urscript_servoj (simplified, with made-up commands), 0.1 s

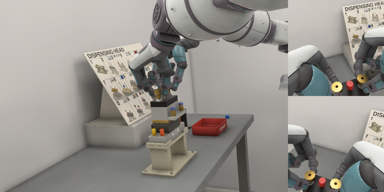R joints 128 13 -75 89 65 -72 75, 799 247 234, -7 38 -92, 98 18 -1, 8, tips 22 37 153, 24 77 154, 9 54 83. L joints -2 117 42 108 94 -43 61, 784 320 232, 8 -41 -91, -98 -18 -1, 7, tips 21 -38 152, 23 -78 155, 9 -54 83. Torso joints 279. Camera 199 1113 404, 61 -77 -18, -79 -60 -11
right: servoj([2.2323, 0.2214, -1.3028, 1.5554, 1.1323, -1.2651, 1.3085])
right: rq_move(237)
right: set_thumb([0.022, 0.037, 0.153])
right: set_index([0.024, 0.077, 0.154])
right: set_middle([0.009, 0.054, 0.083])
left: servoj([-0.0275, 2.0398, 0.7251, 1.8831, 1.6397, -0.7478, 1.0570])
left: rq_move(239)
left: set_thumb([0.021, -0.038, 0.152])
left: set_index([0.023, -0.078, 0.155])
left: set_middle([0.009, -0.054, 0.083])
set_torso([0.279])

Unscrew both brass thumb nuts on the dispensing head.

right: servoj([2.1902, 0.2236, -1.2446, 1.4652, 1.3203, -1.1786, 0.9240])
right: rq_move(255)
right: set_thumb([0.022, 0.046, 0.150])
right: set_index([0.024, 0.069, 0.152])
right: set_middle([0.009, 0.054, 0.080])
left: servoj([0.0150, 2.0814, 0.6893, 1.9682, 1.3791, -0.8613, 1.5416])
left: rq_move(255)
left: set_thumb([0.023, -0.046, 0.150])
left: set_index([0.025, -0.069, 0.152])
left: set_middle([0.009, -0.054, 0.080])
